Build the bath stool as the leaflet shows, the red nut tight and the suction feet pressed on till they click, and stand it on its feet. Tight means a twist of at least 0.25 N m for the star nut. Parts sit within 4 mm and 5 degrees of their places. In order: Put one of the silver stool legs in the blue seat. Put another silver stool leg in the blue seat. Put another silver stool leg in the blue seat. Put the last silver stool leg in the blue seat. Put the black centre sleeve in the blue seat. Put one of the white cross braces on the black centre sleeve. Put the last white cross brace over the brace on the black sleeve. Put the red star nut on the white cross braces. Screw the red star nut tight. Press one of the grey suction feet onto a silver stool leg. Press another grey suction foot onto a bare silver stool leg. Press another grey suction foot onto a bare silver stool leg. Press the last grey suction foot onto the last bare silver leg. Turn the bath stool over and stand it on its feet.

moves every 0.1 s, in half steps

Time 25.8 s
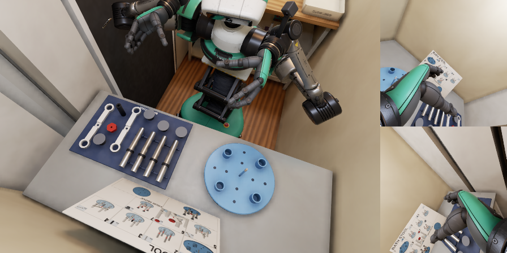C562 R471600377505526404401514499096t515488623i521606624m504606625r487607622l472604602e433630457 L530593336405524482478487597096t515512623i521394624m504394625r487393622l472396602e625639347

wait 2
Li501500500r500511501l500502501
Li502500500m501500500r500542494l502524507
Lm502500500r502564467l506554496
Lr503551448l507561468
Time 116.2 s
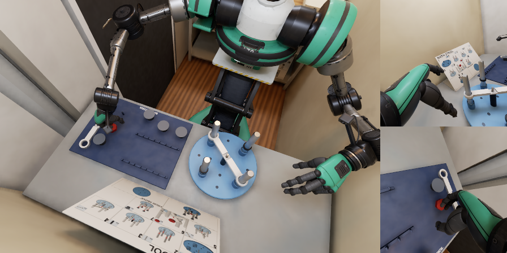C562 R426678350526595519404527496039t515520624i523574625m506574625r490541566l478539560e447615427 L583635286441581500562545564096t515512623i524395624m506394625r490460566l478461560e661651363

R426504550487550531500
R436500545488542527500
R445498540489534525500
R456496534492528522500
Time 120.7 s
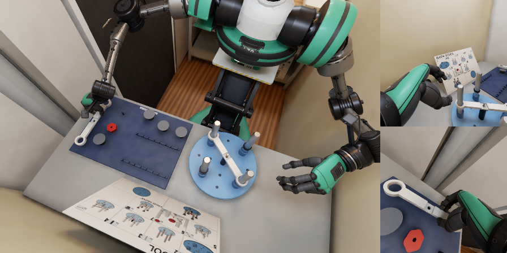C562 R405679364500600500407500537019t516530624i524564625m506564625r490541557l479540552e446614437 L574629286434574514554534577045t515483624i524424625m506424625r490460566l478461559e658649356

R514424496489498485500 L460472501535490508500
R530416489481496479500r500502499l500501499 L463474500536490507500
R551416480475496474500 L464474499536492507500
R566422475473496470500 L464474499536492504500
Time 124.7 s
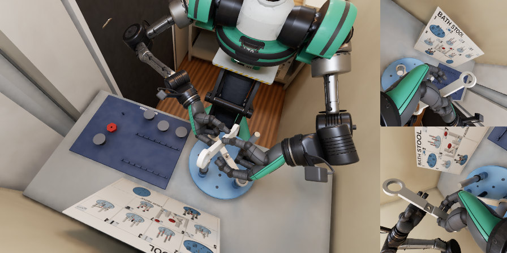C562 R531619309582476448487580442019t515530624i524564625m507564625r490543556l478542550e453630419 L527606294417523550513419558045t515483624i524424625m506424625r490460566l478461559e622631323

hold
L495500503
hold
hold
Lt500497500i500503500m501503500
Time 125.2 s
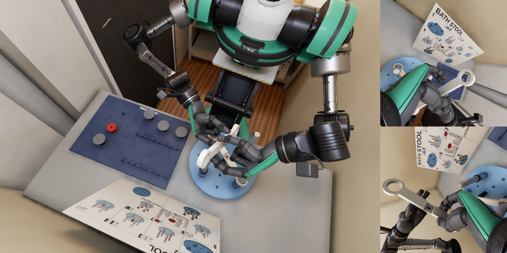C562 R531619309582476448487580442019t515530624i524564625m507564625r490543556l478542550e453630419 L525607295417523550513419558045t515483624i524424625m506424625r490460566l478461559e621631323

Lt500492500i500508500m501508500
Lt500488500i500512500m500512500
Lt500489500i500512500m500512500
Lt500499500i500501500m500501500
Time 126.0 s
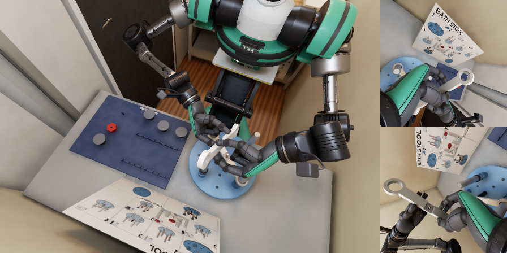C562 R531619309582476448487580442019t515530624i524564625m507564625r490543556l478542550e453630419 L525607295417523550513419558020t515471624i524436625m506436625r490460563l479461557e621631323

Lt501486496r500500497l501500498
Ll501499498
Lr500500497l500500498
Lr500500497l500500498
Rt501512497i499493498m499495498
R499500502t500504499i500498499m500498499 Lr500499498l500499498
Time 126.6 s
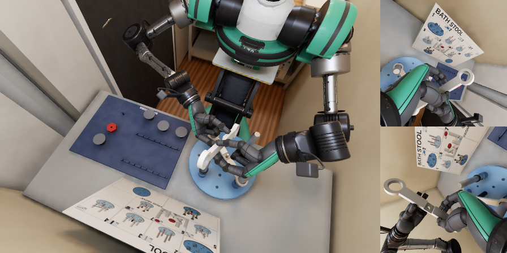C562 R531619309582476448487580442019t515530624i523564625m506564625r490543556l478542550e453630419 L525607295417523550513419558019t515471624i524437625m506436625r491460558l479460553e621631323

Rt500499500i500501500m500501500
R497500500t500499500i500501500
R495500503t500498500i500502500m500502500 Lr499499499l500499499
R477506515t500498500i500502500m500503500e487484525
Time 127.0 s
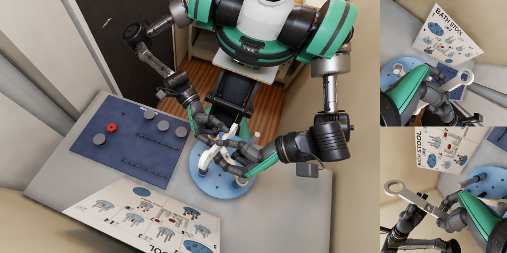C562 R530619309582476449487580442024t515527624i523566625m507566625r490543556l478542550e453630420 L525607295417523550513419558019t515471624i524437625m506436625r490459557l478459552e621631323

R460510526t500495500i500505500m500506500r500499501l500499501e478474544 L502500501500500497500
R447512531498494506500t500490500i500511500m500511500r500499502l501497503 L502508504492498488500r500498499
R445514532494488513500t500489500i500512500m500511500r500498506l500499504 L504516508480496478500
R443512528491484524500i500508500r500499504l500499503 L502518510476496472500
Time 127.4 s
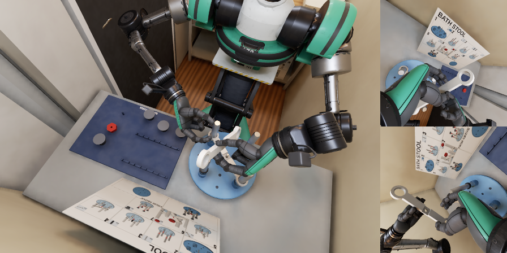C562 R519623316586480453485578439045t515517624i523577625m507578625r490541560l478540554e449623430 L525610296419537546503424565019t515471624i524437625m506436625r490457556l478459551e622629322

R447512523491482529500r500497504l500500506 L504516508479496469500
R446512520490480531500t500498500r500499505l501499504 L504516508480496468500
R446514520490478531500l501500504 L505516510480496465500
R445514519489478532500r500501503 L505514512482498466500e493458486
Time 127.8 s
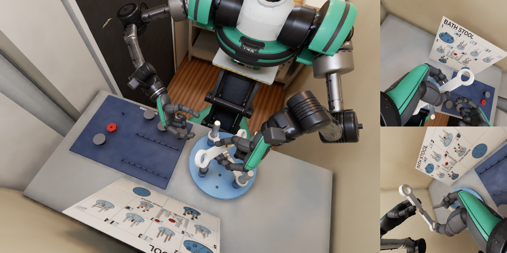C562 R507626321595498468478569431049t515515624i523579625m507579625r490540565l479539559e448620436 L527614297430561536484437576019t515471624i524437625m506436625r490457556l478459551e620623320

R445514519489478532500 L506514515482498466500e503446484
R443514518489480532500r500500501 L508514515482496466500e507438482
R443518518490480531500 L511516515482496466500e504438485
R445518516490480531500 L510516516482498466500e499438489
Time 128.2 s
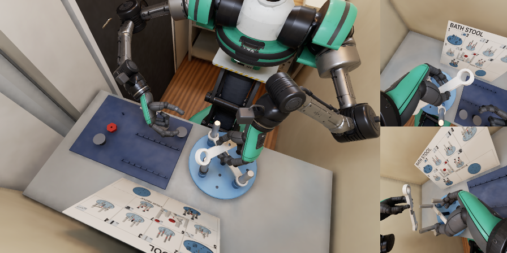C562 R495630326597518482474558422049t515514624i523579625m507579625r490540566l479539559e447618439 L529619300447581525469454583019t515471624i524437625m506436625r490457556l478459551e621611316

R445518516489480532500 L511516517484498466500e492436491
R445520516489480532500 L513520519484498466500e490438494
R443520515490480531500 L513520519484498466500e484438497
R442522516490480531500 L511520517484500466500e477442499
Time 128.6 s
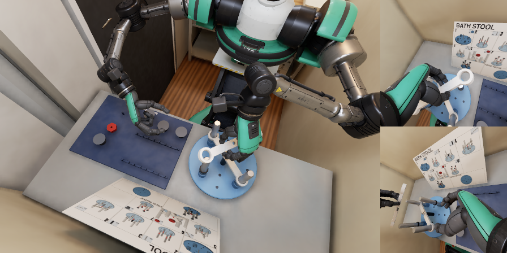C562 R483635330592539493475545414049t515514624i523579625m507579625r490540566l479539559e447617439 L532624304469594513458474587019t515471624i524437625m506436625r490457556l478459551e619598315

R443526518489480532500 L511522517486500464500e469440503
R445526516489480532500 L510526516486500464500e465446504
R443526515489480532500 L507526514486500464500e459448508
R443530518490480531500 L504532508489500473500e461460509
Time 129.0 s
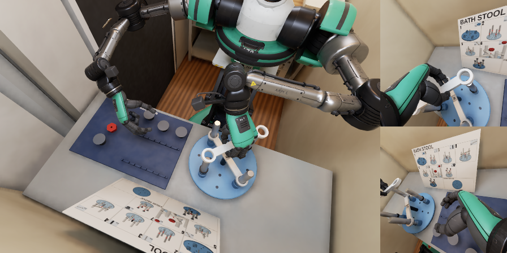C562 R470642334580559503479532408049t515514624i523579625m507579625r490540566l479539559e446617439 L535630306494600502455495589019t515471624i524437625m506436625r490457556l478459551e612587316

R442528516490482531500 L500528503493500481500e472470508
R445532516489482532500 L502518501e482482506
R445536516489480532500 L502508501500500497500
R442532516489480532500
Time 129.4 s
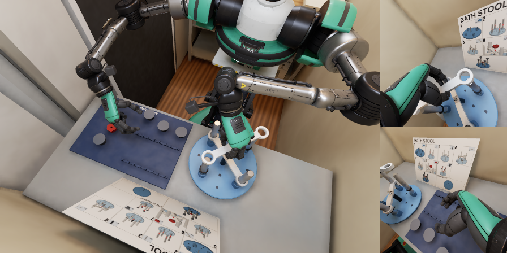C562 R457650338564577507487520403049t515514624i523579625m507579625r490540566l479539559e446616440 L536633306500600500454500589019t515471624i524437625m506436625r490457556l478459551e608582317

R442538519490482531500
R442540519490482531500
R442540519489482532500
R442540519489482532500
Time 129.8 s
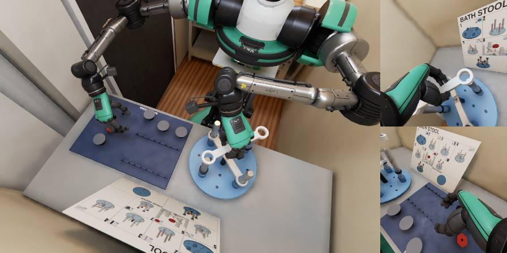C562 R444659342543590508497510401049t515514624i523579625m507579625r490540566l479539559e447616442 L535633306500600500454500589019t515471624i524437625m506436625r490457556l478459551e608582317

R442542519489482532500
R442544519489482532500
R441548521490482533500
R441548523490482533500
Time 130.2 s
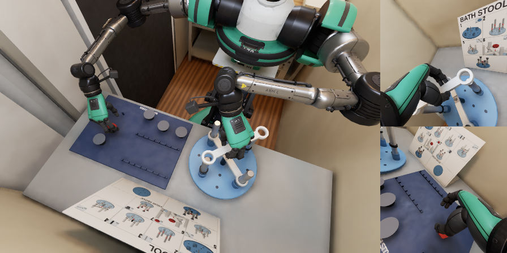C562 R430669346520598505509504400049t515514624i523579625m507579625r490540566l479539559e447616444 L535633306500600500454500589019t515471624i524437625m506436625r490457556l478459551e608582317

R442546522489482532500
R450538518490486528500
R460530516493490523500
R477516509497494513500
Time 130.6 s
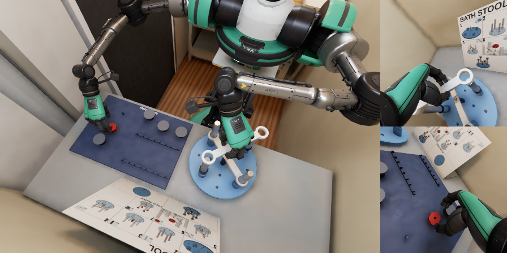C562 R419677350501600500518500402049t515514624i523579625m507579625r490540566l479539559e447616447 L535633307500600500454500589019t515471624i524437625m506436625r490457556l478459551e608582317

R493504502499498504500
Lt501487496i499508497m500507497
hold
hold
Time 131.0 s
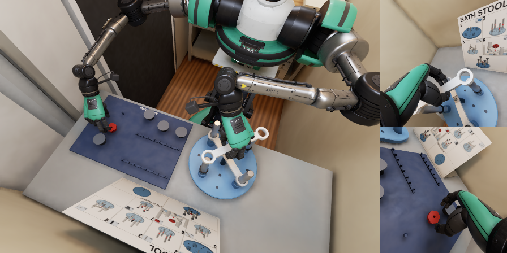C562 R419677350500600500518500402049t515514624i523579625m507579625r490540566l479539559e447616447 L536633306500600500454500589019t515471624i524437625m506436625r490457556l478459551e608582317

hold
hold
L496516505501496496500e485496503
L496532507502492491500e471488507
L496532505502494491500e474490507
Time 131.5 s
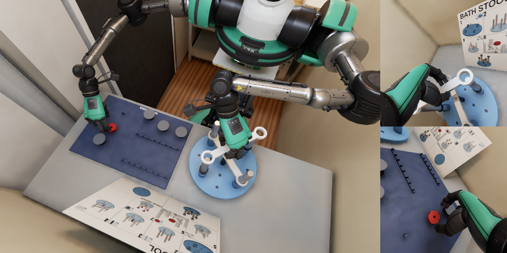C562 R419677350500600500518500402049t515514624i523579625m507579625r490540566l479539559e447616447 L535637307503600501452501588019t515471624i524437625m506436625r490457556l478459551e605581318

L499526502e489492504
L500524500e493496502
R502500501 L503528500e496494502
L502542501e493494502
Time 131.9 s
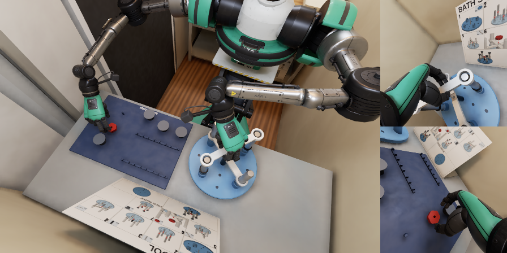C562 R419678350500600500518500402049t515514624i523579625m507579625r490540566l479539559e447616447 L535643308505600501451501587019t515471624i524437625m506436625r490457556l478459551e603580318

L500556500e487500502
L500566500e488518498
L500564500e490526497
L501552498
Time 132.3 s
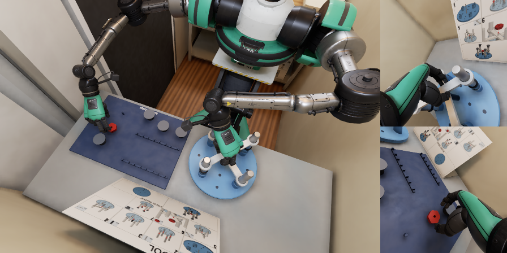C562 R419678350500600500518500402049t515514624i523579625m507579625r490540566l479539559e447616447 L535656308505600501451501587019t515471624i524437625m506437625r490457556l478459551e601583318

L501536498t502486496
L503528503
L500522503
L500522500
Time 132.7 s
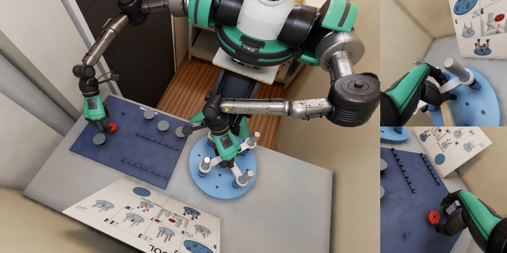C562 R419678350500600500518500402049t515514624i523579625m507579625r490540566l479539559e448616447 L535663308505600501451501587019t515471624i524437625m506437625r490457556l478459551e600587318

L500522500
L500516500
L500510497
hold
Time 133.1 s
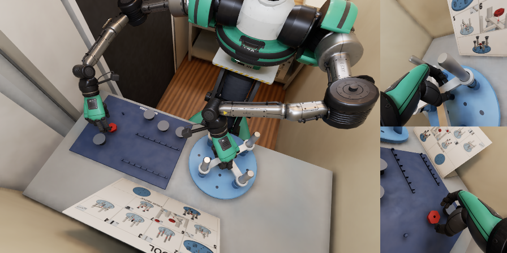C562 R419678350500600500518500402049t515514624i523579625m507579625r490540566l479539559e448616447 L535667307505600501451501587019t515471624i524437625m506437625r490457556l478459551e599589318

L503500500
L504500501
L503500503
L500500503
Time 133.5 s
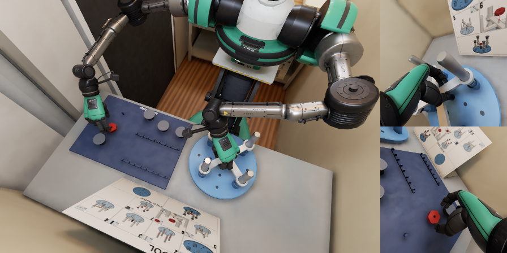C562 R419677350500600500518500402049t515514624i523579625m507579625r490540566l479539559e448616447 L535667307505600501451501587019t515471624i524437625m506437625r490457556l478459551e599589318

L497500503
hold
L498500499
hold
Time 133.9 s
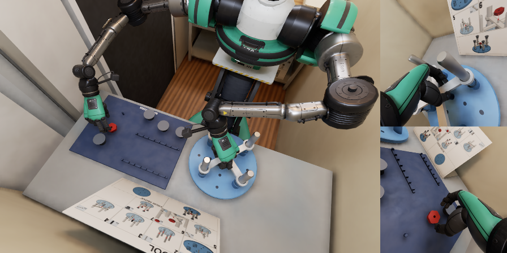C562 R419678350500600500518500402049t515514624i523579625m507579625r490540566l479539559e448616447 L535667308505600501451501587019t515471624i524437625m506437625r490457556l478459551e599589318

L501500498
L501502498
L502504501
L502504501
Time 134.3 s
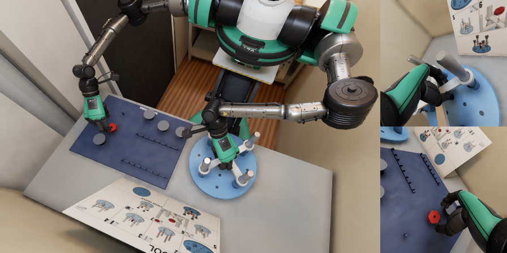C562 R419677350500600500518500402049t515514624i523579625m507579625r490540566l479539559e448616447 L535668307505600501451501587019t515471624i524437625m506437625r490457556l478459551e599589318

L502504501
L500502500
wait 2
Rt500497500i500503500m500503500 L500500500t501493498i499504499m500503499
L500498500t501500500i500501500m500501500
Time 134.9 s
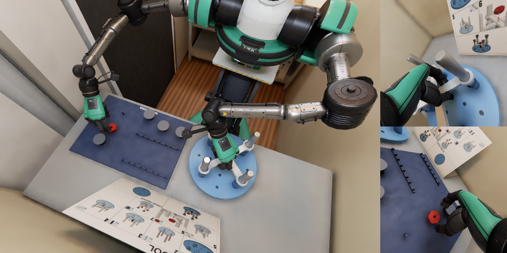C562 R419677350500600500518500402051t515514624i523579625m507580625r490540566l479539559e448616447 L535668308505600501451501587020t515471624i524437625m506437625r490457556l478459551e599590318

Ri500503500 Lt500501500i500499500m500499500
L500494500t500501500i500498500m500498500
L502474501t500501500i500497500m500497500e504480501
R500502500 L502454501t500502500i500497500m500497500
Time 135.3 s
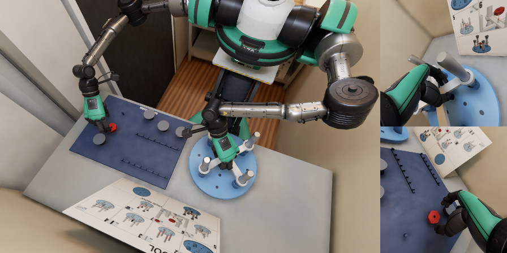C562 R419678350500600500518500402055t515512624i523582625m507582625r490540566l479539559e447616447 L535666308505600501451501587024t515473624i524435625m506434625r490457556l478459551e599588318

R500516497 L500438500t500507500i500492500m500492500r500500503l500501502
R501534496 L500428500r500501504l500502505
R501544496500498500500 L500420500i500494500m500494500r500503505l500501504
R501544498 L500418500r500502505e505448512
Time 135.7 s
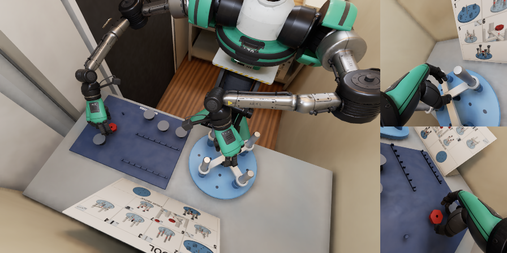C562 R419684349500600500519500402055t515512624i523582625m507582625r490540566l479539559e448619446 L535651308505600501451501587038t515480624i524427625m506427625r490459560l478460555e602581318

R500540500e501510490 L499430502r500500504l501500502e502442513
R500534500 L499450502r500499503e501456514
R500518500 L500474500r500500502l500500502e503482505
Lr500500502l500500502e502496501
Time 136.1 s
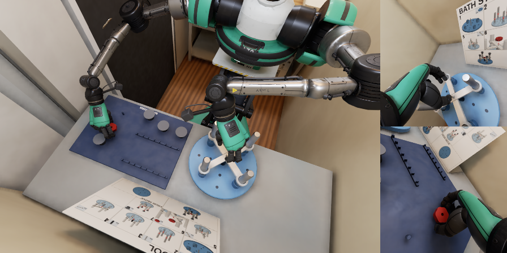C562 R419691349500600500519500402055t515512624i523582625m507582625r490540566l479539559e449621444 L535640308505600501451501587040t515480624i524426625m506426625r490459564l479460557e603572321

L501500498
Lr500500501
hold
Ll501501501
L499500502502500501500
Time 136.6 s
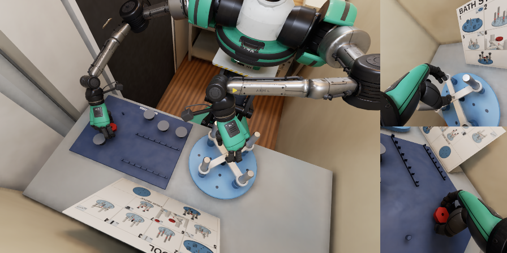C562 R419691349500600500519500402055t515512624i523582625m507582625r490540566l479539559e449621444 L535640308505600501451501587040t515480624i524426625m506426625r490459566l479460559e603572321

L498502506504502501500
L493506515513508500500e505514494
L485510524521516502500e509526489
L481514531530522505500e512536486
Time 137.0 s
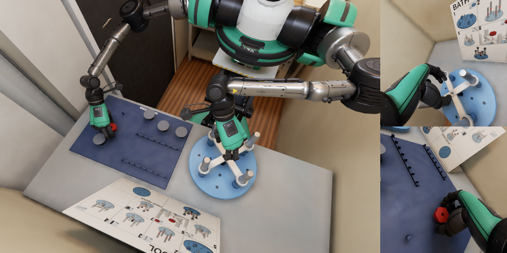C562 R419691349500600500519500402055t515512624i523582625m507582625r490540566l479539559e449621444 L533641311504599510456493590040t515480624i524426625m506426625r490459566l479461560e604575320

L478514539538528508500e514542486
L475510545543536510500e521554484
L477504546547542516500e524566484
L479496540549546523500e533570486
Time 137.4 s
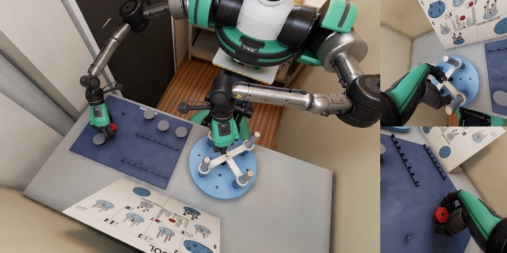C562 R419691349500600500519500402055t515512624i523582625m507582625r490540566l479539559e449621444 L528643321504592539481462591040t515480624i524426625m506426625r490459566l479461560e607586317

L484490531549548528500e537576490
L490482521546550536500e541582495
L500478506540550542500e548584502
L512476489534548550500e556586508
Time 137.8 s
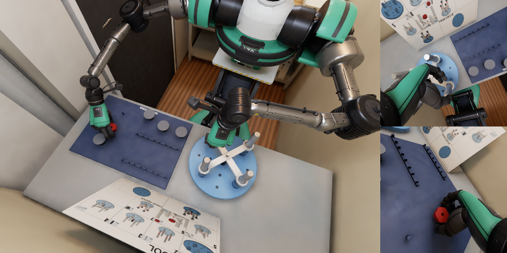C562 R419691349500600500519500402055t515512624i523582625m507582625r490540566l479539559e449621444 L526639327503575567526435572040t515480624i524426625m506426625r490459566l479461560e616603315

L526476472527544554500e561584515
L540480455518538560500e564580523
L552484442507532560500e566574530
L567492433498526558500e567566535
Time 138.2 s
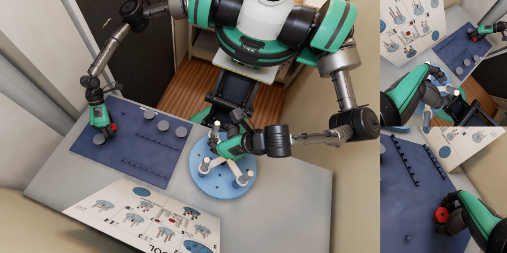C562 R419691349500600500519500402055t515512624i523582625m507582625r490540566l479539559e449621444 L533634318494564577569447549040t515480624i524426625m506426625r490459566l479461560e629620320

L579500428489520556500e569560540
L586504426482512553500e569550542
L590508427474508546500e565540544
L595510431469504540500e559528545
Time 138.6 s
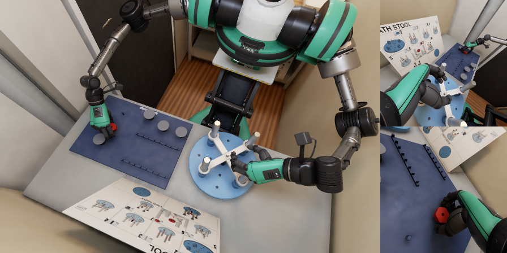C562 R419691349500600500519500402055t515512624i523582625m507582625r490540566l479539559e449621444 L550635302476567570588485545040t515480624i524426625m506426625r490459566l479461560e644631328

L594510438466502531500e555520544
L590510445464500524500e550514540
L584510453466500518500
L573506460470500514500
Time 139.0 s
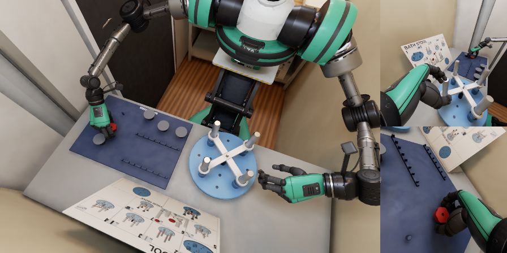C562 R419691349500600500519500402055t515512624i523582625m507582625r490540566l479539559e449621444 L569637288461577551588515545040t515480624i524426625m506426625r490459566l479461560e655634337

L561502468473498511500
L548502477478498508500
L536502486485500503500
L521500491492500501500
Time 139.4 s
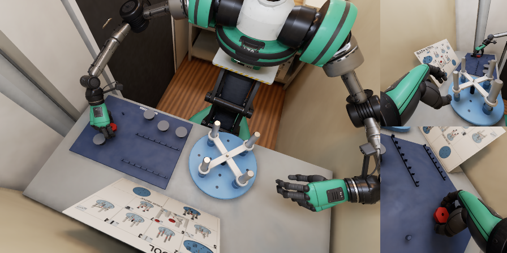C562 R419691349500600500519500402055t515512624i523582625m507582625r490540566l479539559e449621444 L580638282455581537586528543040t515480624i524426625m506426625r490459566l479461560e660634341

hold
hold
hold
hold
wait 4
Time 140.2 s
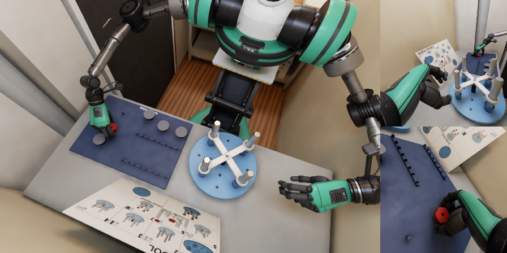C562 R419691349500600500519500402055t515512624i523582625m507582625r490540566l479539559e449621444 L581638282455582536586528542040t515480624i524426625m506426625r490459566l479461560e661634342

Rt500505500i500496500m500496500 L495520506t500496500i500503500m500504500
Rt500511500i500490500m500490500 L489540509i500504500m500505500
Rt500512500i500488500m500488500 L485550511t500496500
Rt500501500i500499500m500499500 L484552513497502500500t500497500i500504500m500505500
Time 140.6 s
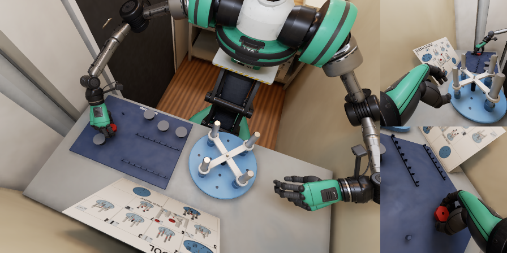C562 R419691349500600500519500402039t515520624i524574625m507574625r490540566l479539559e449621444 L579645283455582536586528543032t515477624i524430625m506430625r490459566l479461560e661637344

Rt500505499i500498499m500499499r500500499l500500499 L483554514t500497500m500505500
R500496500t501514497i499495499m499496498r500500497l500500497 L483554514t500497500i500504500m500505500
R500478500t502521495i499490498m499490497 L484554513t500497500i500503500m500505500
R500458500t502518496i499490498r500500497 L484554513t500497500i500504500m500505500
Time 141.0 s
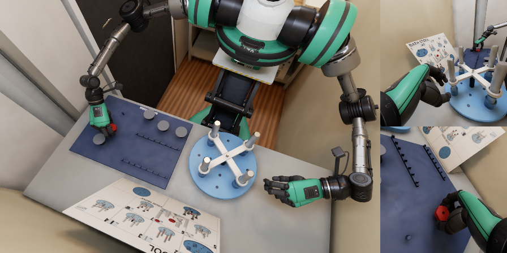C562 R419689349500600500519500402037t515522624i523574625m506574625r490540564l479539557e448621444 L575657286455582536586529541024t515474624i524434625m506436625r490459566l479461560e659641347

R500442500499498502500t501518496i499489498m500490498r500500497l501501498 L484554513t500497500i500504500m500505500
R506436500496492502500i499489498m500491498l501501498 L484554513t500496500m500505500
R521430494493482502500r500500497l501501498 L484554513t500496500i500504500m500505500
R537428487492470504500r500500497l500500498 L484554513t500496500i500504500m500505500
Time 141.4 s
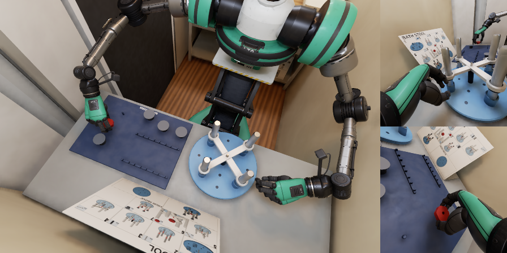C562 R421676348499600497525497403036t515522624i523573625m506573625r490540561l479540555e447616447 L571668289455582536586529542014t515469624i524438625m506442625r490459566l479461560e657645350

R555434478492464504500 L486550514500502500500t500496500m500505500
R570444473493464505500r500501498l500500498 L488544511t500496500i500504500m500505500
R582452467495464503500 L492534506t500496500i500504500m500504500
R589458465496462505500 L495520503t500496500i500504500m500503500
